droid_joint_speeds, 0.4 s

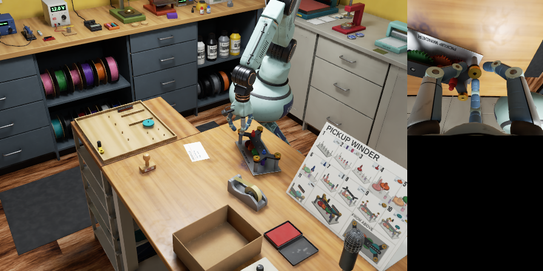R joints 89 32 107 14 43 136, -18 -479 883, 0 3 -100, -56 83 2, 35, tips 0 -25 147, 22 13 146, -22 13 146. Torso joints 233. Base. Camera 533 -1814 1824, -40 73 -56, 88 48 1

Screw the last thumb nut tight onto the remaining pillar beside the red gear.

[-0.01, 0.00, 0.02, -0.02, -0.02, -0.72, 0.76, 0.000, 0.000, 0.000, 0.000, 0.000, 0.000, 0.000, 0.000, 0.000, 0.000, 0.000, 0.000, 0.000]
